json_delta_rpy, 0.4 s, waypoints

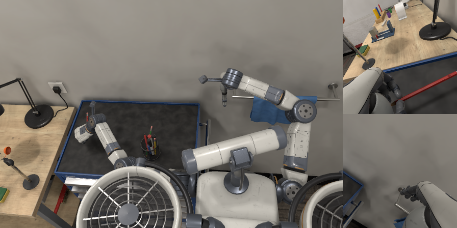R 458 35 309, 0 0 -100, 100 0 0, 96, tips 15 -12 123, 21 106 124, 4 106 125, -13 107 122, -28 104 102. L 376 708 38, 24 8 -97, 30 -95 0, 0, tips 18 -36 106, 19 -53 108, 7 -45 63, -10 -43 56, -22 -42 51. Camera -349 87 1239, 59 14 -80, 11 -99 -9

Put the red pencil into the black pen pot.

{"right": {"position": {"x": 0.0, "y": -0.1, "z": 0.0}}, "left": {"position": {"x": 4.2, "y": -20.0, "z": 64.2}, "rotation": {"roll": 9.1, "pitch": 12.2, "yaw": -21.3}, "thumb": {"thumb_x": 0.8, "thumb_y": -4.7, "thumb_z": -2.0}, "index": {"index_x": 0.6, "index_y": 4.9, "index_z": -3.0}, "middle": {"middle_x": 0.0, "middle_y": 0.0, "middle_z": -0.1}, "ring": {"ring_x": -0.1, "ring_y": -0.3, "ring_z": -0.1}, "little": {"little_x": 0.3, "little_y": 0.0, "little_z": 0.0}}}
